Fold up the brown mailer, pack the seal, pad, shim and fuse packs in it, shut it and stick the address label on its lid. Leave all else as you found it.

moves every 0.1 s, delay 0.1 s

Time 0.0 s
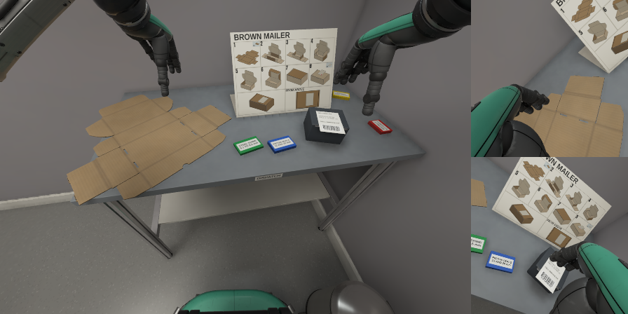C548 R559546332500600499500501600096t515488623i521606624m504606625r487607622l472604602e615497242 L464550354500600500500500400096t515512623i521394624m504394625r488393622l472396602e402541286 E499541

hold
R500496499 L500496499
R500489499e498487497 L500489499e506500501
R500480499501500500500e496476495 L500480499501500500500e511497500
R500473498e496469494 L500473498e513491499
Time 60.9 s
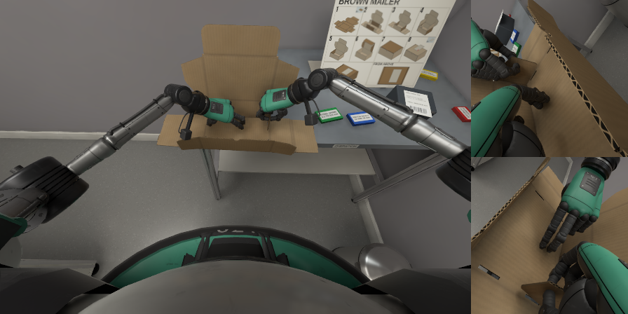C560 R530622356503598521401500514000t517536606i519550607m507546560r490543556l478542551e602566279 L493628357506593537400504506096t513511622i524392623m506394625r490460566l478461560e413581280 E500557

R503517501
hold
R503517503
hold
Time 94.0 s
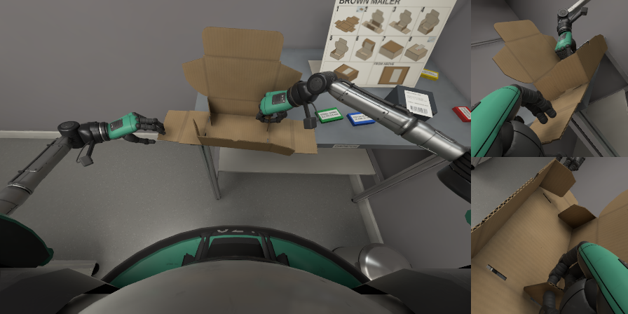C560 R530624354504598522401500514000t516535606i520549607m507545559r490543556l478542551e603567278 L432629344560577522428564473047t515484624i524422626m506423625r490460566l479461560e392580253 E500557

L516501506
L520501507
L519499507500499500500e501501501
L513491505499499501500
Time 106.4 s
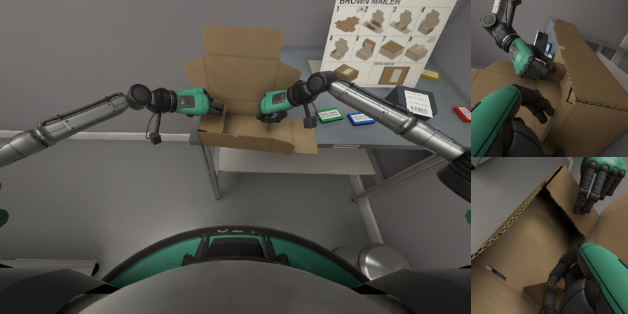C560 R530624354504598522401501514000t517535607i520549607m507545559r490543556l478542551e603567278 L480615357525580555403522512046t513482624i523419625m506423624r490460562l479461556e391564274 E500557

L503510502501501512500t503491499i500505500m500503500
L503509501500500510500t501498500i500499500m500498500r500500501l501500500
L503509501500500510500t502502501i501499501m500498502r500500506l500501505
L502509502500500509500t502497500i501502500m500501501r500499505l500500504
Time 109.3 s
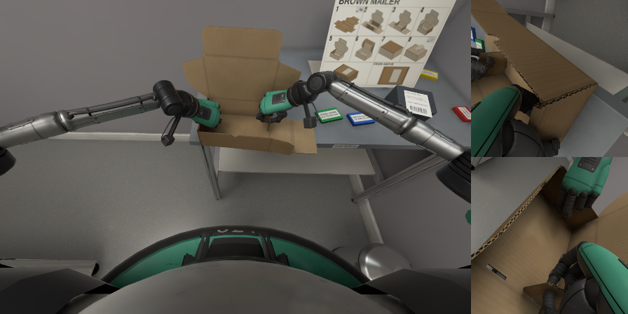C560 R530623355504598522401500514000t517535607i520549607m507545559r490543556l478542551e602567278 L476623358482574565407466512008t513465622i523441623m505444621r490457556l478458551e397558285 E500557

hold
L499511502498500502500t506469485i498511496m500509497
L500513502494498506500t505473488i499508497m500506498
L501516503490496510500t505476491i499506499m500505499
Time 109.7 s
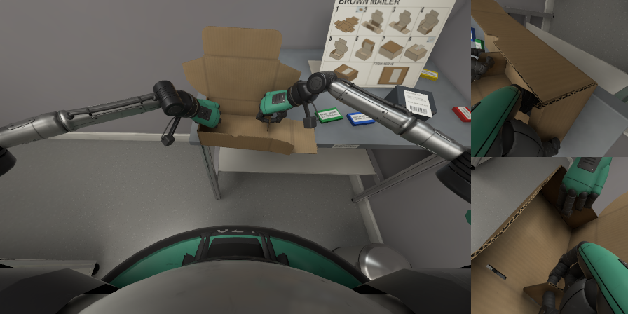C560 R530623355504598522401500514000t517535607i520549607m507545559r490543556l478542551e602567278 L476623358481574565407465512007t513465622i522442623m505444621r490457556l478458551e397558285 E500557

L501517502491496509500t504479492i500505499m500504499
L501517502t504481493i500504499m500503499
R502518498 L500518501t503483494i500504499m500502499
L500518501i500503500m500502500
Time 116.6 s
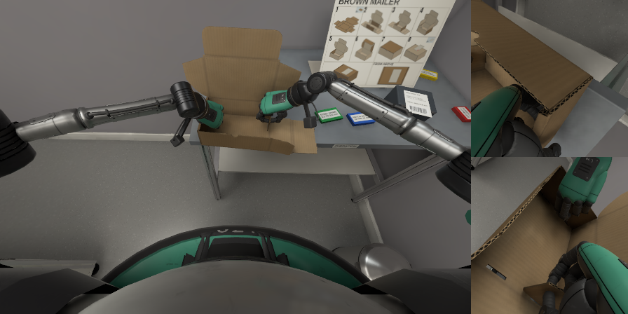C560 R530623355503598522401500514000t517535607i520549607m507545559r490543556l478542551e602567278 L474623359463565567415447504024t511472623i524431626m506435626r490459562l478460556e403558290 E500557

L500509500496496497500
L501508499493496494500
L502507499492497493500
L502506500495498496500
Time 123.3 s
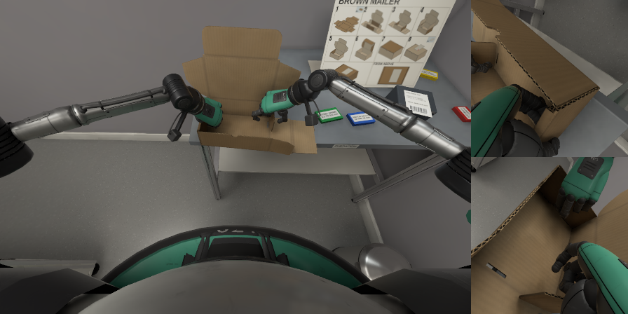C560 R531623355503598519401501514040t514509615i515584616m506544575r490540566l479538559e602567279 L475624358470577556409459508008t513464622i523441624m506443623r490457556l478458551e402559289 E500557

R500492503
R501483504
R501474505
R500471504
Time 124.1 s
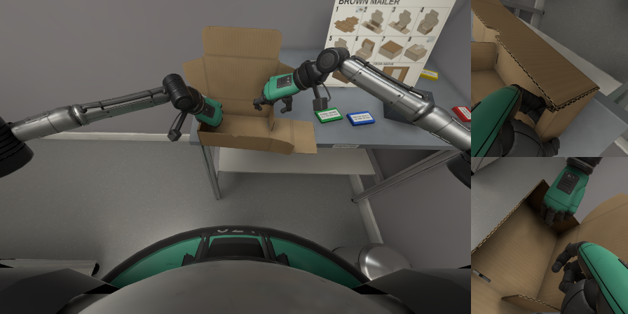C560 R531611355503598520401501515039t515510615i515584616m506544575r490540566l478539559e603563280 L475624358470577556409459508008t513464622i523441624m506443623r490457556l478458551e402559289 E500557

R497501503500499501500t500502496i500497496
R486492505502500506500t501505493i501495493
R474483507504500512500t501505493i501495493
R465484510505500515500t501504495i501496496
R461491512505500515500t500502499i499500500
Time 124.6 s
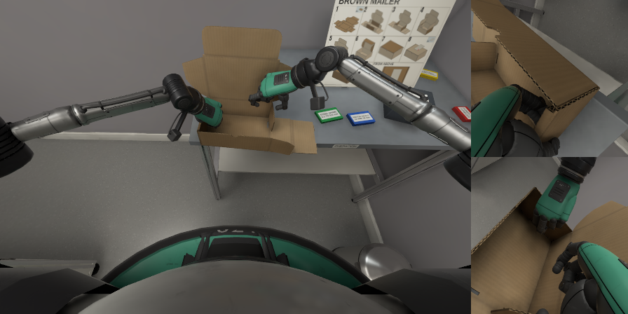C560 R525607356495597523401492514032t516514609i516579609m506544575r490540566l478539559e603564280 L475624358470577556409459508008t513464622i523441624m506443623r490457556l478458551e402559289 E500557

R460498513505500515500t500505499i500496499m500500499r500500499e484513506
R460499514505500515500t500502500i500499500r500501500
R460500514505501515500t501505499i501495498m500500499r500500499l501500499
R462501514505501514500t500499500i500501500m500500501r500500501l501500500
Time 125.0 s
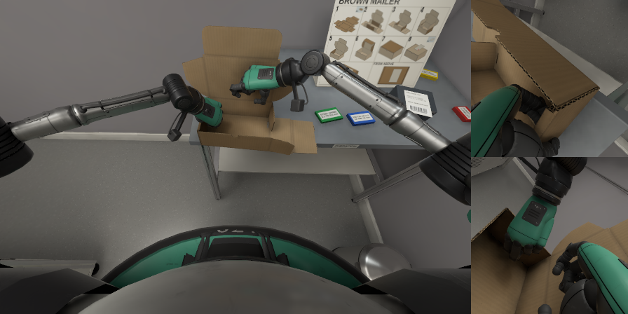C560 R508603360475592530405470512026t516519607i516575608m506544574r490540566l478539559e596569282 L475624358470577556409459508008t513465622i523441624m506443623r490457556l478458551e402559289 E500557

R476502510504500509500i500501500m500500501
R491502506t500498500l500500501
hold
hold
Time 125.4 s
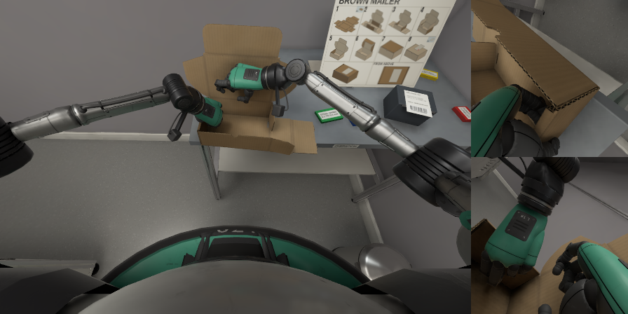C560 R497603363464586535410458511027t516518607i516576607m506544575r490540566l479539559e590574283 L476624358470577556409459508008t513464622i523441624m506443623r490457556l478458551e402559289 E500557

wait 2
R500503505
R500504506
hold
Rr500500499
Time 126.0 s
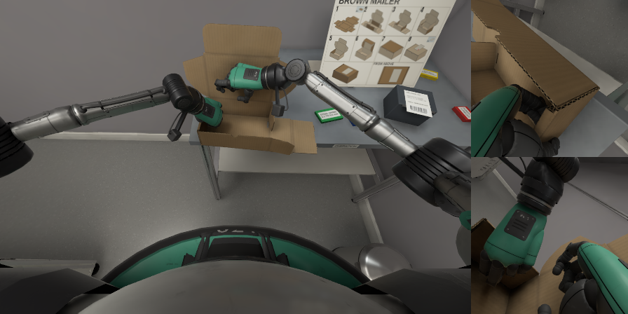C560 R497603364464586535410458511027t516518607i516576607m506544575r490540567l479539560e589574283 L475624358470577556409459508008t513464622i523441624m506443623r490457556l478458551e402559289 E500557

Rl500499500
hold
Rt502501500i500502501l501500500
Rt522512504i499515506m500500511r500499504l500501500
Rt543532499i501534508m498521541r499504528l500498509
Rt548550485i507554495m497571547r495541553l494515536
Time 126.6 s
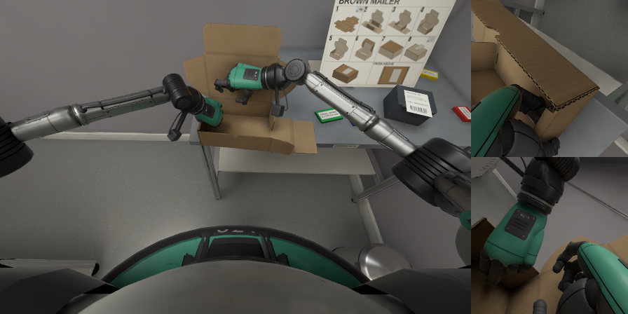C560 R497603364464586535410458511025t531524610i515586612m506543583r490539569l479539560e589574283 L475624358470577556409459508008t513464622i523441624m506443623r490457556l478458551e402559289 E500557

Rt528560471i510546486m499602515r493594533l484553542
Rt497556468m501580488r494596500l480581514
Rt487535479i505509492r498555482l485567487
Rt489514491i501502498r500514490l495523489
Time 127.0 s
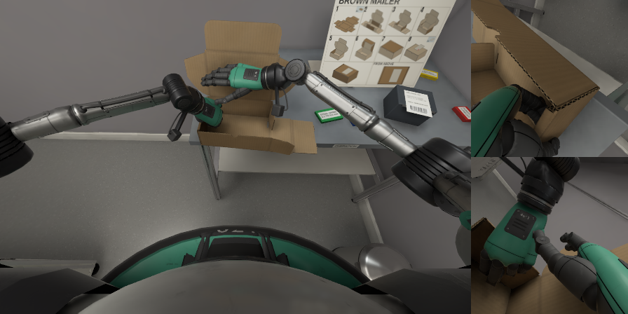C560 R497603364464586535410458511032t568595578i525639602m504645610r483634608l462605600e589574283 L475624358470577556409459508008t513464622i523441624m506443623r490457556l478458551e402559289 E500557

Rt496498503i496485514m499486509r500496503l500503497
Rt495483511i491453527m499443518r501467515l502486510
Rt486469514i492423524m500407491r505420504l509451511
Rt475459506i496432510m502419458r507412463l514427488
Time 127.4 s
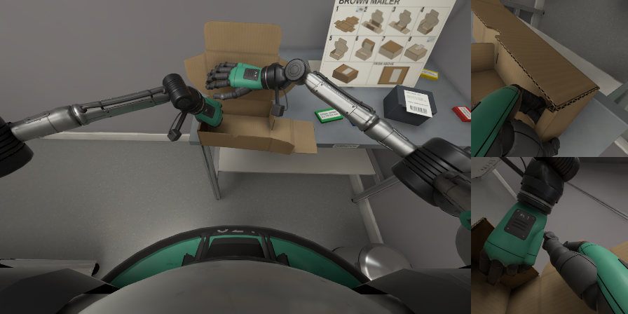C560 R497603364464586535410458510001t556591584i519608623m503606625r484615617l462608597e589574283 L475624358470577556409459508008t513464622i523441624m506443623r490457556l478458551e402559289 E500557

Rt470462495m504459455r505444448l512441463
Rt478473493i500485497r502484465l509476459
Rt489487495i500495499m500498493l503498477
Rt496497497m500500495r500500495l502500494
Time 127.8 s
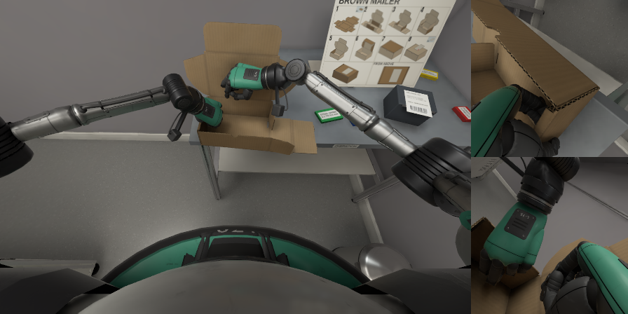C560 R497603364464586535410458511000t524548582i516553626m506544579r490540570l476539563e589574283 L475624358470577556409459508008t513465622i523441624m506443623r490457556l478458551e402559289 E500557

R496502504t498497499i501495499l502499498 Lt504482494i499506498m500506498
R488504506 L497517502t504485496i499505499m500505499
R480505508l500500499 L497516502t504486497i500504499m500504499
R477505509 L497515502t504488497i500504499m500503499
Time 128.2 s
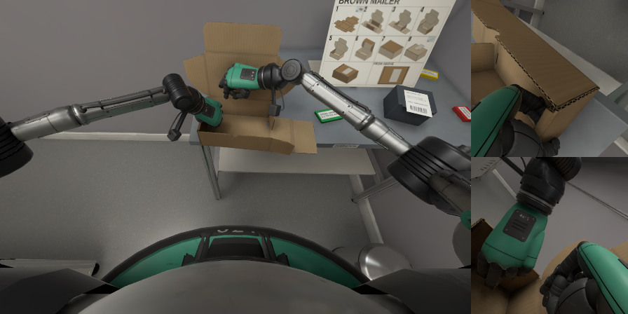C560 R494604365464586535410458511000t522544581i517548625m506544574r490540566l478539559e588574284 L475624357470577556409459508009t513465623i523440624m506443624r490457556l478458551e401558289 E500557

R477505509 Lt503488497i500503499
R477506508 L498514502t503489497m500502499
R478506507 Lt503490498i500503499
R481509506
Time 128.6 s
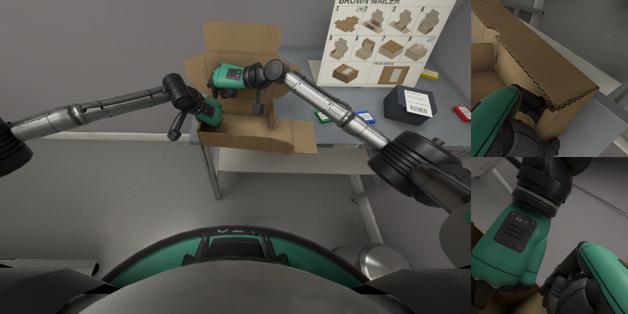C560 R484605367464586535410458511000t521544581i518547624m506544574r490540566l478539559e580575288 L475624357470577556409459508009t513465623i523440624m506442623r490457556l478458551e401558289 E500557

R486511504l500500501
R492509503 Lt503491498
Li500503500
hold
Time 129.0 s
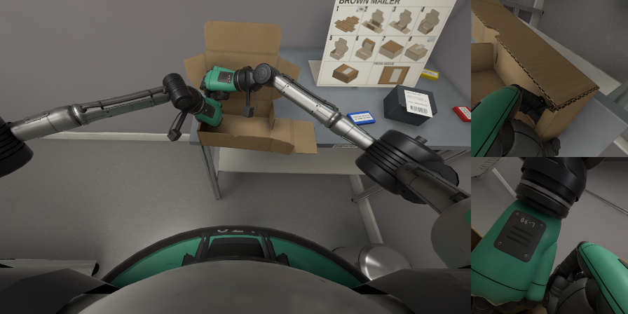C560 R479608368464586535410458511000t521544581i518547624m506544574r490540566l478539560e575576289 L475624357470577556409459508010t513465623i523440624m506442623r490457556l478458551e402558289 E500557

hold
Lm500502500
hold
R500501502l500500499
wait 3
R500504503
R500507503
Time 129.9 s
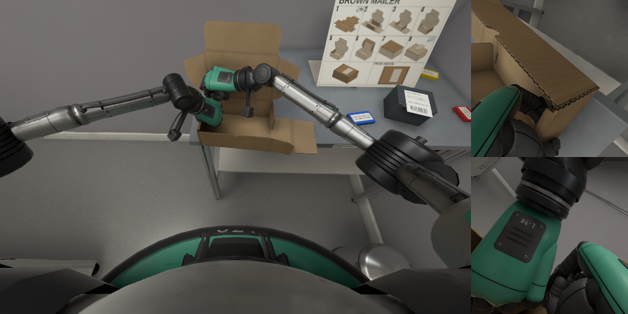C560 R479608367464586535410458511000t521544581i518547624m506544574r490540566l478539559e575576289 L475624357470577556409459508010t513465623i524439625m506442624r490457556l478458551e402558289 E500557

R500509502
R500509503l500500501
R500509503
R500509503
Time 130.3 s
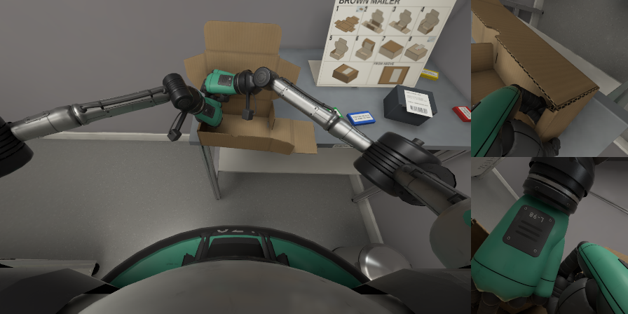C560 R479611368464586535410458510000t521544581i518547624m506544574r490540566l478539560e574577289 L475624357470577556409459508010t513465623i524439625m506442624r490457556l478458551e402558289 E500557

R500509502
R500509502i499502501
R500510503
R500509503i499503501
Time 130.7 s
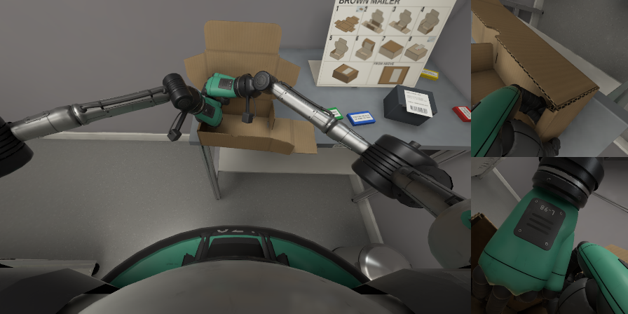C560 R479613367464586535410458510000t521544581i517546624m506544574r490540566l478539560e573578288 L475624357470577556409459508010t513465623i524439625m506442624r490457556l478458551e402558289 E500557

R500509503i499502501
R499509503i499502501
R499510503i499503501l500499499
R499510502
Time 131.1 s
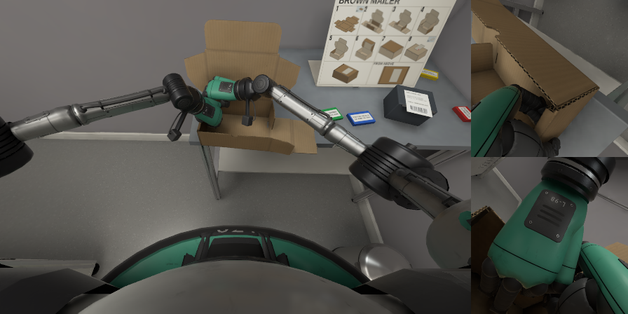C560 R479616368464586536410458510000t521544581i517547624m506544574r490540566l478539560e572579287 L475624357470577556409458508010t513465623i524439625m506442624r490457556l478458551e401558289 E500557

R499509502
hold
Ri499503501 L498514502
Rt499500500l500501500
R500501503
R500497503
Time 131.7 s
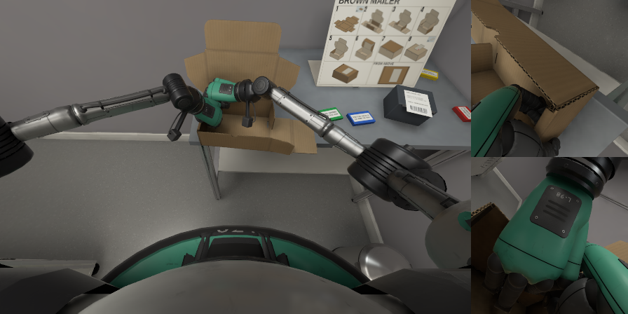C560 R480618368464586535410458510000t521544580i517547624m506544574r490540566l478538559e572580287 L475624357470577556409458508010t513465623i524439625m506442624r490457556l478458551e401558289 E500557

R501491503i499503501l499500501
R501486502
R500484502499501500500t501500500
R499483502
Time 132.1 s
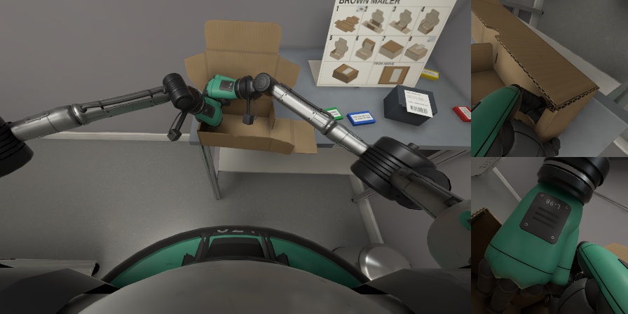C560 R480614367464586535410458510000t520544580i517549625m506544574r490540566l477539560e573578287 L475624357470577556409458508010t513465623i524439625m506442624r490457556l478458551e402558289 E500557

R498483503i500501500l501500500
R496490504
R492499505i500499500
R492503504i500497499
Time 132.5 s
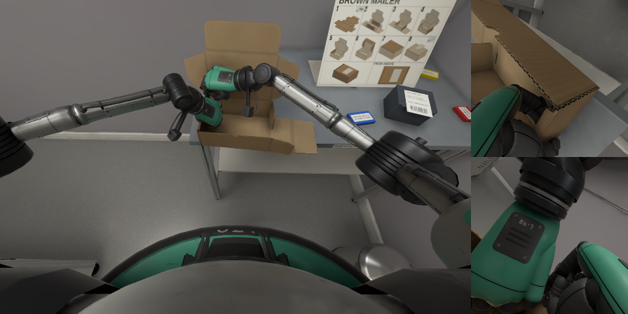C560 R479607368464586535410458511000t521544580i517550625m506544574r490540566l478539560e575576289 L475624357470577556409458508010t513465623i524439625m506442624r490457556l478458551e402558289 E500557

Ri500498499
R500502503i500499500
Ri500499500
Ri500499500
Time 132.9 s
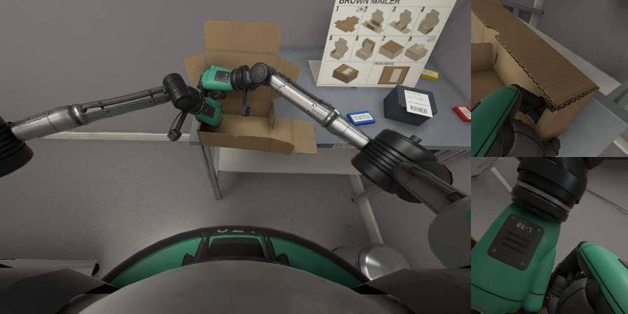C560 R477608368464586535410458511000t521544580i517548624m506544574r490540566l478539560e573576290 L475624357470577556409458508010t513465623i524439625m506442624r490457556l478458551e402558289 E500557

R499504503i500499500
R498507503i500501500
R498509503
R499509502
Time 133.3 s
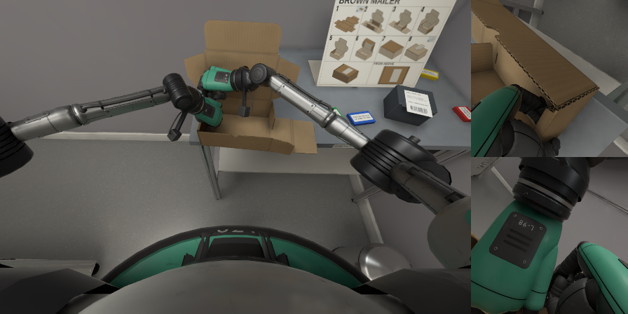C560 R477609368464587535410458511000t521544580i517546624m506544574r490540566l478539560e572576290 L475624357470577556409458508010t513465623i524439625m506442624r490457556l478458551e402558289 E500557

R500509502
R501511502
R501514503
R501516503i499503501
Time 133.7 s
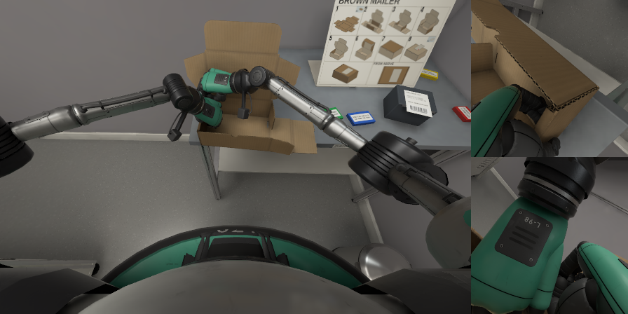C560 R477610368463586536410457511000t521544580i517547624m506544574r490540566l478539560e571577289 L475624357469577556409458508010t513465623i524439625m506442624r490457556l478458551e402559289 E500557

R501519503
R501520503
R501518503
Ri501492498
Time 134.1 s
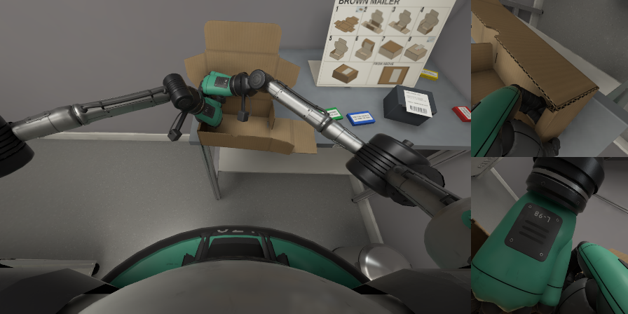C560 R476613368463586535410457511000t521544580i516556627m506544574r490540566l478539560e571578289 L475624358470577556409458508010t513465623i524439625m506442624r490457556l478458551e402559289 E500557

Ri502491497
Ri502489497l499500500
R500502503i502488496
R501499503499501499500i502487496
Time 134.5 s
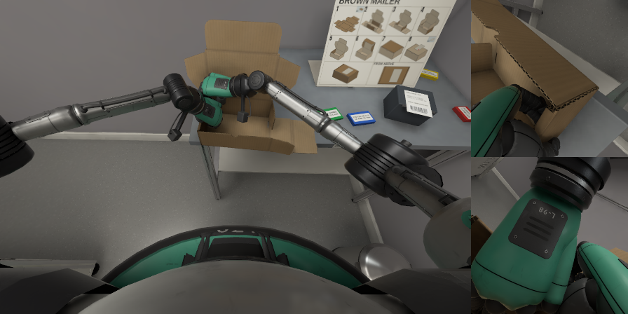C560 R476613368464586535410458511000t521544580i516556627m506544574r490540566l478539560e570578289 L475624357469577556410458508010t513465623i524439625m506441624r490457556l478458551e402559289 E500557

R503497503499501497500i502487496
R504492502500500496500i502487496
R503487502500500496500t499500500
R505490504499500496500i501488496l501500500
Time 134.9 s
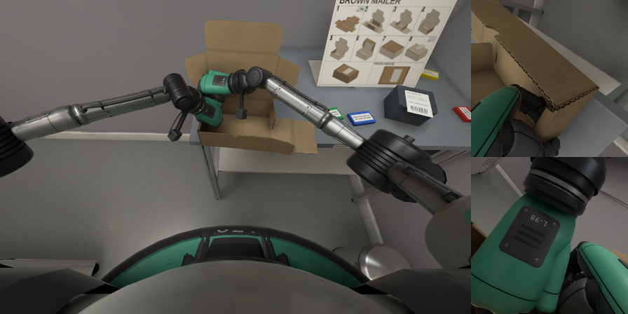C560 R476611368467588534408461511000t521544580i517552626m506544574r490540566l477539560e571576290 L476624357470577556409458508010t513465623i524439625m506441624r490457556l478458551e402558288 E500557

R506498505498500496500t500500501i501491496
R503501505499500497500t501500500i500498499
R501502503i499503501
Ri499507503
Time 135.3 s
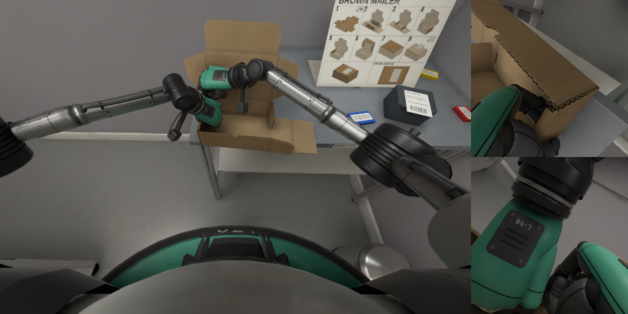C560 R478609369472590534407466512000t521544580i518541622m506544574r490540566l478539560e571574292 L475624357470577556409458508010t513465623i524439625m506442624r490457556l478458551e402558289 E500557

Ri499505502l499500500
R500502503i500501501
R500504503i499503501
R499506503
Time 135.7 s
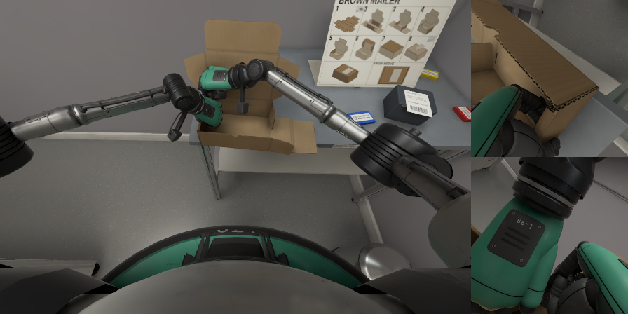C560 R478609369472590534407466512000t521544580i518546624m506544574r490540566l477539560e572574292 L475624357469577556409458508010t513465623i524439625m506441624r490457556l478458551e402558289 E500557

R500508503
R500510502
Rl501500500
R500502503 L500502503500500500500
